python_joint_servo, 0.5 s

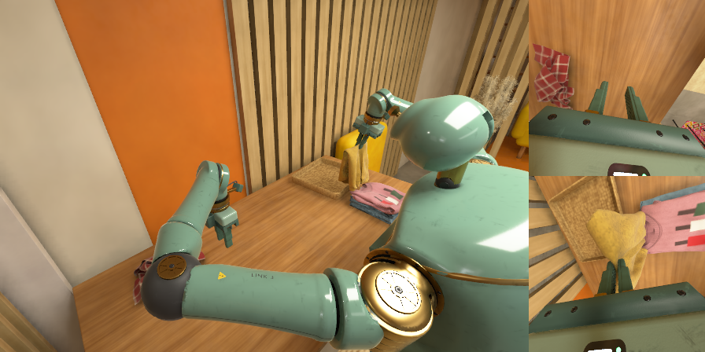R joints 115 75 -83 98 -128 113 76, 530 -451 1031, 30 0 -96, -96 0 -30, 6. L joints 117 50 -97 99 -118 113 -79, 529 268 971, 0 0 -100, -100 0 0, 32. Torso joints 230. Base. Camera 37 504 1477, 67 -55 -50, -66 -75 -6
right.servo_j([2.003, 1.305, -1.444, 1.706, -2.235, 1.967, 1.322])
right.gripper.move(0.006)
left.servo_j([2.037, 0.879, -1.687, 1.724, -2.055, 1.977, -1.380])
left.gripper.move(0.032)
torso.move(0.230)
base.move(0.000, 0.000, 0.000)

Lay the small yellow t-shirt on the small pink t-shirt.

right.servo_j([1.934, 1.537, -1.398, 1.993, -2.174, 1.792, 1.468])
right.gripper.move(0.007)
left.servo_j([2.037, 0.879, -1.687, 1.725, -2.056, 1.976, -1.379])
